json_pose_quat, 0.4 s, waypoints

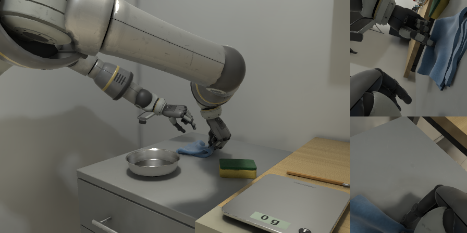R 760 -137 743, 9 46 -88, 23 -87 -43, 0, tips 14 30 105, 18 42 105, 6 38 53, -8 36 47, -18 35 43. L 823 13 769, 54 -30 -78, -3 92 -38, 24, tips 13 -14 105, 12 -65 105, 5 -37 63, -8 -34 56, -18 -32 50. Camera -64 -654 1046, 76 62 -20, 63 -77 0
{"right": {"position": [0.760, -0.137, 0.743], "rotation": [0.233, -0.965, -0.100, -0.072], "gripper": 0.000, "thumb": [0.014, 0.030, 0.105], "index": [0.018, 0.042, 0.105], "middle": [0.006, 0.038, 0.053], "ring": [-0.008, 0.036, 0.047], "little": [-0.018, 0.035, 0.043]}, "left": {"position": [0.823, 0.013, 0.769], "rotation": [0.274, -0.070, 0.942, -0.181], "gripper": 0.024, "thumb": [0.013, -0.014, 0.105], "index": [0.012, -0.065, 0.105], "middle": [0.005, -0.037, 0.063], "ring": [-0.008, -0.034, 0.056], "little": [-0.018, -0.032, 0.050]}}

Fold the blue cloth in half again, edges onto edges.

{"right": {"gripper": 0.008, "thumb": [0.013, 0.020, 0.105], "index": [0.013, 0.057, 0.105], "middle": [0.006, 0.036, 0.060], "ring": [-0.008, 0.034, 0.054], "little": [-0.017, 0.033, 0.049]}, "left": {"thumb": [0.013, -0.015, 0.105], "index": [0.012, -0.064, 0.105], "ring": [-0.008, -0.034, 0.055], "little": [-0.017, -0.033, 0.049]}}
